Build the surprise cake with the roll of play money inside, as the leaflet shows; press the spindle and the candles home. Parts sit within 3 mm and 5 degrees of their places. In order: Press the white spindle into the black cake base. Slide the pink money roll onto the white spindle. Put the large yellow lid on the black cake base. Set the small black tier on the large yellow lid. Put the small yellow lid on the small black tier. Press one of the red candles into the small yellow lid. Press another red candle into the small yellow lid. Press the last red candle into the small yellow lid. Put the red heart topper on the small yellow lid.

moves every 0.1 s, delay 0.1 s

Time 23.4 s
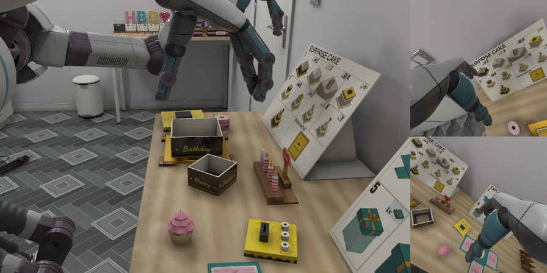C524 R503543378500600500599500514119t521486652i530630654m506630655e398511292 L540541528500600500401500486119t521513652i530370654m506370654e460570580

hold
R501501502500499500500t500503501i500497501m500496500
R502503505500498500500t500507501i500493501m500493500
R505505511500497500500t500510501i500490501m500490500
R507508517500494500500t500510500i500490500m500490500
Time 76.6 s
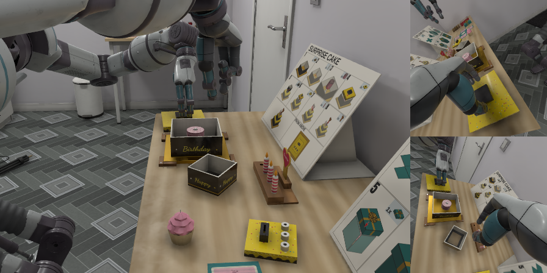C524 R508558432500600500556500583012t521535653i523582655m509554593e441509309 L484605534500600500484500599071t521488653i530396654m505396654e396593616

L499508501
L499508500
L499507500
L500505500
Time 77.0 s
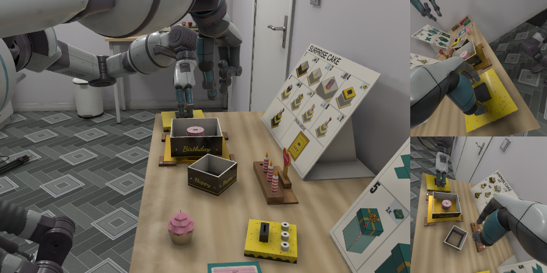C524 R508558432500600500556500583012t521535653i523582655m509554593e441509309 L484609535500600500484500599071t521488653i530396654m505396654e395594616

hold
L500501500
hold
hold
hold
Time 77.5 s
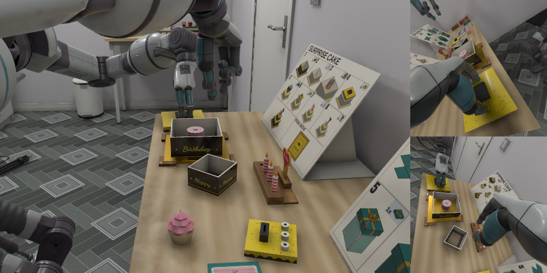C524 R508558432500600500556500583012t521535653i523582655m509554593e441509309 L484610535500600500484500599071t521488653i530396654m505396654e394594616

Lt500494500i500504500m500503500
Lt500493500i500505500m500505500
Lt500494500i500505500
Lt500496500i500505500m500505500
Lt500497500i500505500m500504500
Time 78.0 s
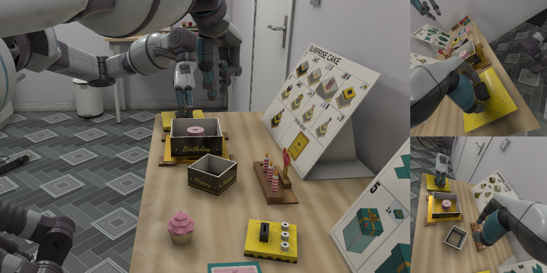C524 R508558432500600500556500583012t521535653i523582655m509554593e441509309 L484610535500600500484500599060t521482653i530401654m505401654e394594616

Lt500497500i500505500m500504500
Lt500497500i500505500m500504500
Lt500496500i500505500m500504500
Lt500501500i500499500m500504500
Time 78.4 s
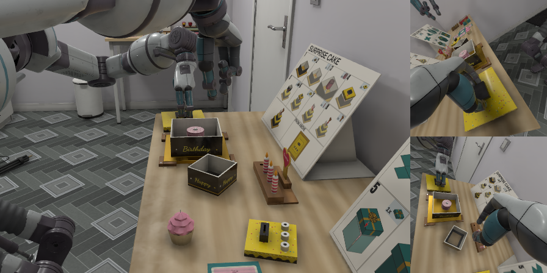C524 R508558432500600500556500583012t521535653i523582655m509554593e441509309 L484610535500600500484500599052t521479653i530407655m506406654e394594616

Lt500499500i500501500m500499500
Lt501492499i500505499m500501500
Lt501484497i499510498m500503499
Lt501480497i499512498m500506499
Lt501482497
Lt502481497i500513498m501507499
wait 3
L500498500
L500497500
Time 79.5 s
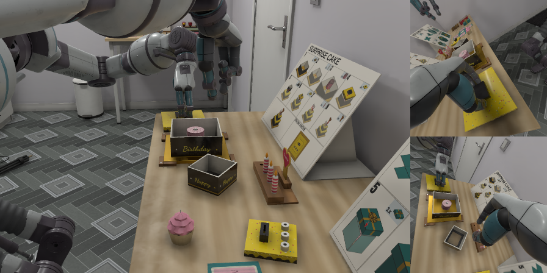C524 R508558432500600500556500583012t521535653i523582655m509554593e441509309 L484610535500600500484500599049t521477653i530408654m506408654e394594616

L500494500
L500492500
L500489500
L500487499
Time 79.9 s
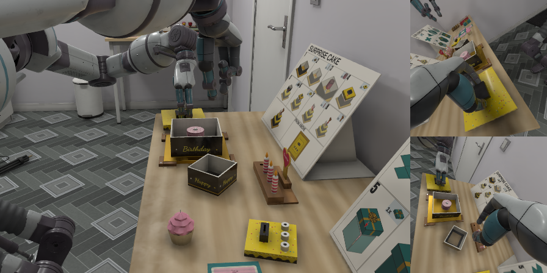C524 R508558432500600500556500583012t521535653i523582655m509554593e441509309 L484607535500600500484500599049t521477653i530408654m506408654e395593616

L500488500
L500490500
L500487500
L500482500
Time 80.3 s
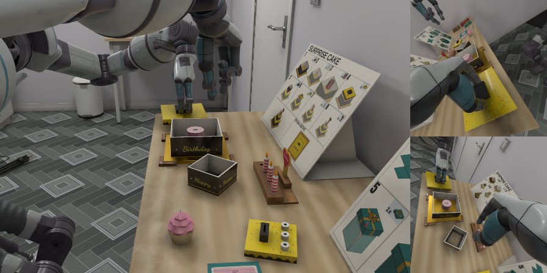C524 R508558432500600500556500583012t521535653i523582655m509554593e441509309 L484603535500600500484500599049t521477653i530408654m506408654e397592616

L500476500
L500473500
L500473500
L500474498
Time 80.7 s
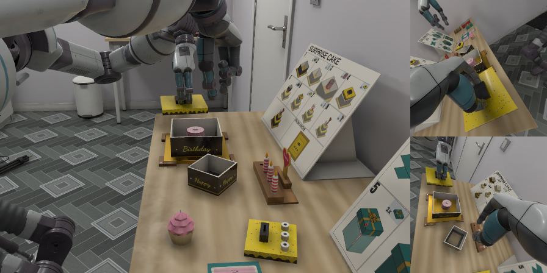C524 R508558432500600500556500583012t521535653i523582655m509554593e441509309 L483593535500600500484500599049t521477653i530408654m506408654e400589616

L502480492
L503486486500501500500
L505494479
L506498475500502500500
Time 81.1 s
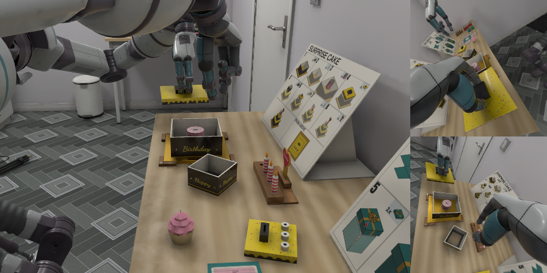C524 R508558432500600500556501583012t521535653i523582655m509554593e441509309 L484585532500600500485500599049t521477653i530408654m506408654e407588615

L506500473
L506499472500502500500
L506499472
L507500472500501500500
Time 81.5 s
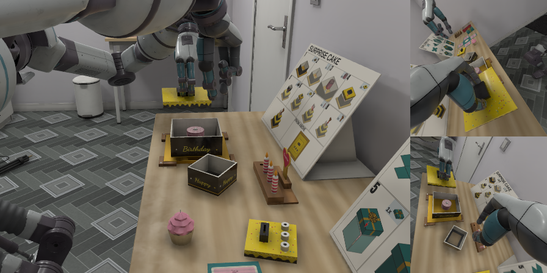C524 R508558432500600500556501583012t521535653i523582655m509554593e441509309 L486584521500600500487500599049t521477653i530408654m506408654e417590609

L506500473500502500500
L506500473
L506500473499501499500
L506501472499502500500e520501485
